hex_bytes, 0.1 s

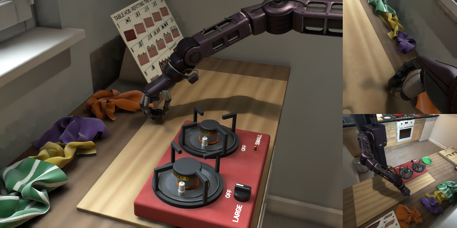R -41 542 974, 0 100 0, -98 0 -18, 26, tips 12 19 104, 20 58 105, 5 59 105, -8 34 49, -18 33 44. Base. Camera 586, 0 49 87, 100 0 0

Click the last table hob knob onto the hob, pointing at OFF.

89A786752800800800DA68068137F48007EA7FB8008008007F480B7FA7FF80D7FD800800800
